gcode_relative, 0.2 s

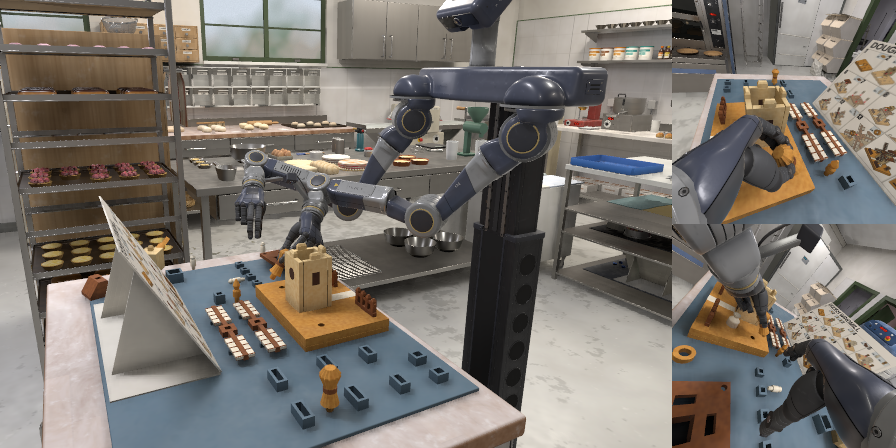R 522 -294 1022, 13 28 -95, 40 86 31, 96, tips 15 -12 123, 23 106 124, 6 106 125, -10 40 66, -21 39 60. L 516 -112 1011, 71 0 -71, -1 -100 0, 14, tips 15 -32 123, 24 -61 125, 5 -61 125, -10 -41 62, -21 -39 56. Base. Camera 954 981 1448, -45 -85 -28, -88 47 1

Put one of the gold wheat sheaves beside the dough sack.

T2 G91 G1 X0.2 Y-0.1 Z-0.3 A0.1 B1.9 C-0.8 S0.5
T2 M100 (thumb) -1.0 3.7 2.9
T2 M100 (index) 0.3 -1.2 0.8
T2 M100 (ring) 0.1 0.0 -1.0
T2 M100 (little) 0.8 -0.5 -1.5
